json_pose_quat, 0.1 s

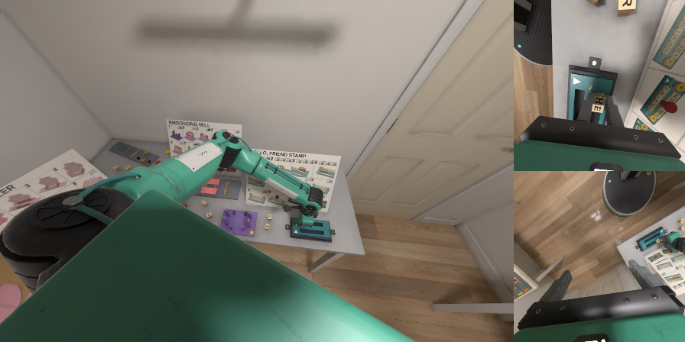R 406 -412 494, 0 0 -100, 0 100 0, 110. L 497 2 46, 0 -1 -100, 93 37 -1, 23. Base. Head 29 52. Camera 122 34 823, 54 30 -78, 48 -88 0
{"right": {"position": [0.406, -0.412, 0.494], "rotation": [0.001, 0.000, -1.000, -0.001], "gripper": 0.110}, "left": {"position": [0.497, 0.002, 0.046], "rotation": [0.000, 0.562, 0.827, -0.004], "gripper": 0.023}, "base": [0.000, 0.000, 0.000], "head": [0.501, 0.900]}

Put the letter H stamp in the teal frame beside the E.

{"right": {"rotation": [0.002, 0.000, -1.000, 0.000]}, "left": {"position": [0.497, 0.002, 0.042], "rotation": [0.000, 0.562, 0.827, -0.003], "gripper": 0.000}}
